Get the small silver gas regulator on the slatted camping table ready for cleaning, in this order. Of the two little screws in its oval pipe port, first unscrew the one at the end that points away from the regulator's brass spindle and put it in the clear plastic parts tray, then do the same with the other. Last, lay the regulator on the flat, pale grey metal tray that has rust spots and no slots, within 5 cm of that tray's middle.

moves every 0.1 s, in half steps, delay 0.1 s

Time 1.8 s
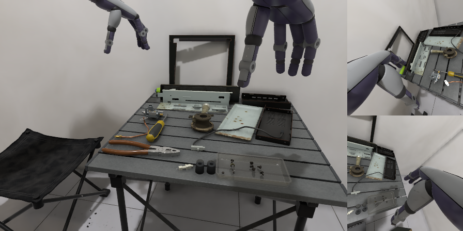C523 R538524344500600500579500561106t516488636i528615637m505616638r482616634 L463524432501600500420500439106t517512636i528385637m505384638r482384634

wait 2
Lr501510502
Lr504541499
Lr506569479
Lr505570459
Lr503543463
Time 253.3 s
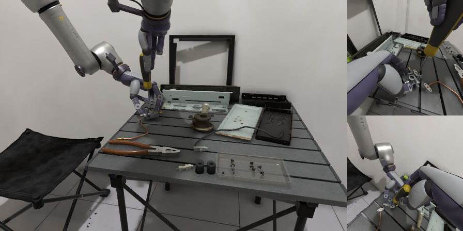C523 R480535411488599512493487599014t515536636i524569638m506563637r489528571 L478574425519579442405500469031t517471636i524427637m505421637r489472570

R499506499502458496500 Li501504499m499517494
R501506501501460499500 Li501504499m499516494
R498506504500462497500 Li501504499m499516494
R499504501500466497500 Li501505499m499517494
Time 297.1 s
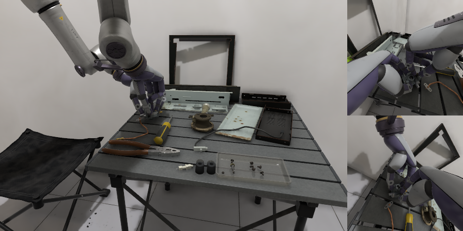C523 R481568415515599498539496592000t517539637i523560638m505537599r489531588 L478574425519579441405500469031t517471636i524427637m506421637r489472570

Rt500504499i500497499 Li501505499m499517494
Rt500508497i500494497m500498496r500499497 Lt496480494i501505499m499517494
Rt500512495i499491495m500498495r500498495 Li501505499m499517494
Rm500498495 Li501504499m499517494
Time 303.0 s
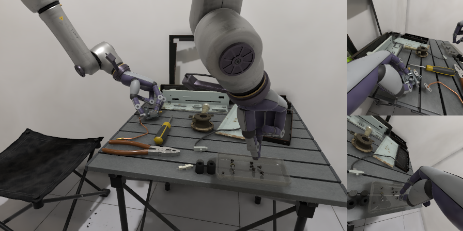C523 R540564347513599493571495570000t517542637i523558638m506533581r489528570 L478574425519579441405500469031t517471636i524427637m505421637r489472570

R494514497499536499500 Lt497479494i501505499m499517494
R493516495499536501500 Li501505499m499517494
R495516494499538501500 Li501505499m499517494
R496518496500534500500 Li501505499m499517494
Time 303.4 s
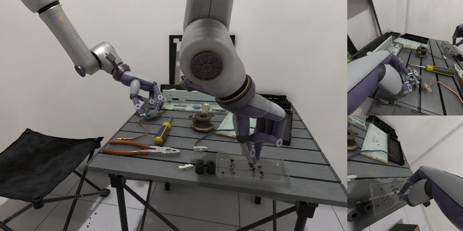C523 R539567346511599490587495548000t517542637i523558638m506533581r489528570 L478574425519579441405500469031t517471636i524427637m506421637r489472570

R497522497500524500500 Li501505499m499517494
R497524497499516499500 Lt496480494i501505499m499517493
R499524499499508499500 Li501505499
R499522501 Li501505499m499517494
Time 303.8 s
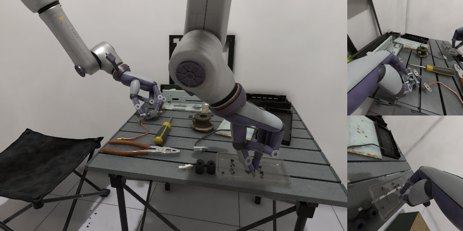C523 R538572345509599488595495530000t517542637i523558638m506533581r489528570 L478574425519579442405500469031t517471636i524427637m506421637r489472570

R501514501 Li501505499m499517494
R500508500 Li501505499m499517494
Li501505499m499517494
Li501505499m499517494
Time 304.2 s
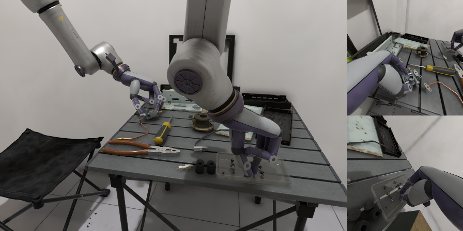C523 R538574345509599487596495529000t516542637i523558638m505533581r489528570 L478574425519579442405500469031t517471636i524427637m505421637r489472570

Li501505499m499517494
Li501505499
Li501504499
R499504499t505511496 Li501504499
R499502499t503507498i499494498m500499499 Li501504499m499517494
Rt500501500i500499500m500500499 Li501505499
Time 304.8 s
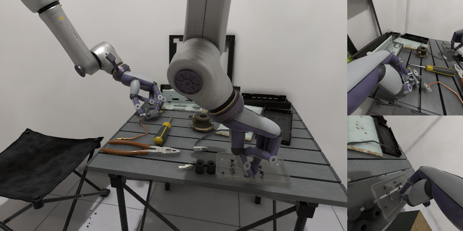C523 R538574345509599487596495529000t517542637i523558638m506533581r489528570 L478574425519579441405500469031t517471636i524427637m506421637r489472570

Rt499499500i500501500m500501500 Li501505499m499517493
R500502500t499498500i500501499m500500499 Li501505499m499517493
Rt500497500i500501499 Lt497480494i501505499m499517493
Rm500500499 Li501505499m499517494
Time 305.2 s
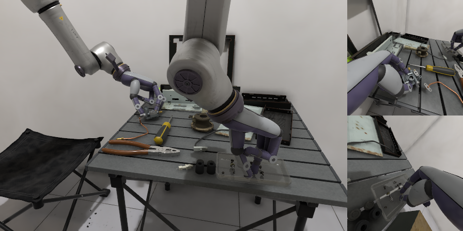C523 R538574345509599487596495529000t516541637i523561638m506533581r489528570 L478574425519579441405500469031t517471636i524427637m506422637r489472570

Rt500495500i500502500 Lt497479494i501505499m499517494
Ri500502500 Li501505499m499517494
Rt500495501 Li501505499m499517494
Rt500495501 Li501505499m499517494
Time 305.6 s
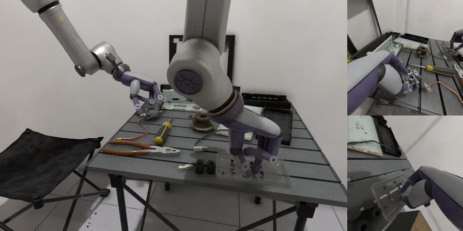C523 R538574345509599487596495529000t516538636i523562638m505533580r489528570 L478574425519579441405500469031t517471636i524427637m505421637r489472570

R500496500 Lt497480494i501505499m499517493
R500486500 Li501505499
R500472500t501500500m500500502r500500502 Li501505499m499517494
R500458500t500503500i500501500m500500507r500500507 Li501505499m499517494
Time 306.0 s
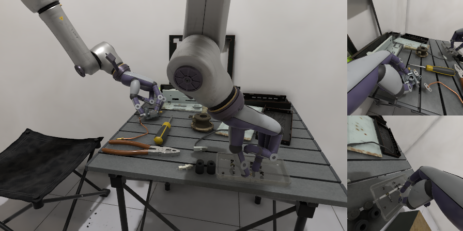C523 R538572345509599487596495529000t516534637i523563638m505533580r489528570 L478574425519579441405500469031t517471636i524427637m506422637r489472570

R503444500m500502509r500501510 Li501505499m499517494
R501436501m500503510r500501511 Li501505499m499517494
R500440500r500502510 Li501505499m499517494
R500468500t500501499r500502508 Li501505499m499517494
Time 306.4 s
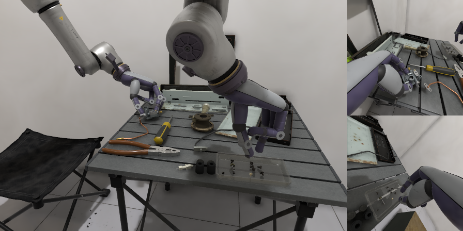C523 R538560345509599487595495529000t517537637i524564638m506535590r489528581 L478574425519579441405500469031t517471636i524427637m505421637r489472570

R500492500m500501503r500502505 Li501505499
Rm500501503 Li501505499
Li501505499
Rt500500501i500502501m500500502 Li501505499m499517494
Rt499491502i501512503m500504507 Li501505499m499517494
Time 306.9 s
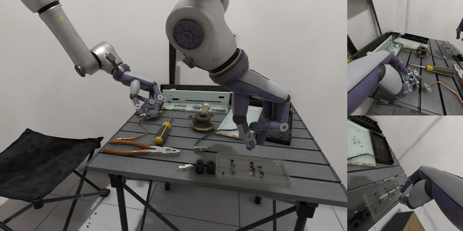C523 R538557345509599487596495529000t517538636i524564638m505537594r489530588 L478574425519579441405500469031t517471636i524427637m506421637r489472570

Rt499475503i503530503m500522529 Li501505499m499517494
Rt500461501i504543500m500552542 Li501505499m499517494
Rt501460497i503536497m500571534 Li501505499m499517494
Rt501472496i502524496m500557516 Li501505499m499517494
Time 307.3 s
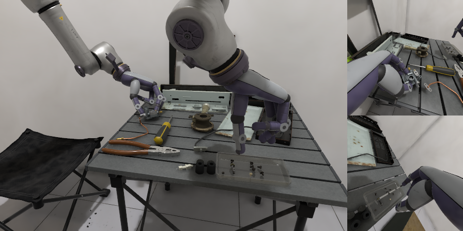C523 R538557345509599487596495529059t516508640i527599641m506569631r489530588 L478574425519579441405500469031t517471636i524427637m506421637r489472570

Rm500533502 Li501505499m499517494
Rm500512499 Li501505499m499517494
Li501505499m499517494
R499498501500496500500t500503501i500496501m500497500 Li501504499m499517494
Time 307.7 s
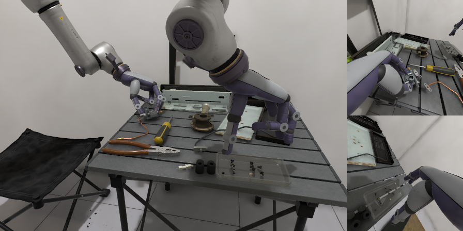C523 R538557345509599487596495529106t517488636i528615637m506615638r489530588 L478574425519579441405500469031t517471636i524427637m505421637r489472570

R493498507500488497500t500509502i500497501 Li501504499m499517494
R485496511502478493500t499500500m500499500 Lt496480495i501504499m499517494
R477494513503466489500t500503500i500496500m500496500 Li501505499m499517494
R474494516505458485500t500508501i500495501m500495500r500500499 Li501505499
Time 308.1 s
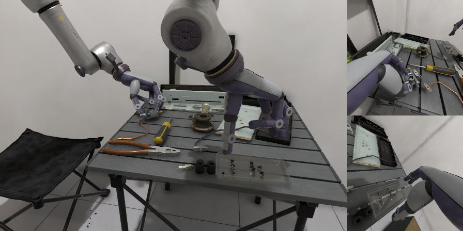C523 R536557346514598489591492541103t517492637i528612638m505613638r489531588 L478574425519579441405500469031t517471636i524427637m506421637r489472570

R471494519505456485500t500501500i500501500m500499500r500500501 Li501504499m499516494
R471494519505456485500t500504500i500498500m500496500 Lt496481494i501504499m499516494
R472494517505456485500i500498499m500495500r500500501 Lt496482495i501503500m499515495
R472494517503456486500i499493499m500495500 Lt496483495i501503500m499515495
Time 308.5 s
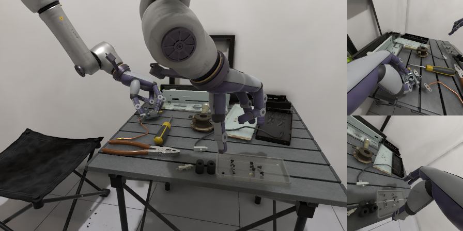C523 R530555351527596499570480568095t517497637i528609639m506608638r489530588 L478574425519579441405500469031t517471636i524427637m506422637r489472570

R472494517503456486500t500503499i500498499m500495500 Li501503499
R472494517505456485500t500503500i500496500m500495500 Li501503499
R474496516506456486500t500504500i499495500m500495500 Lt496484496i501503499m499514495
R474496516506456486500t500505500m500495500 Lt497482495i501503499m499515494
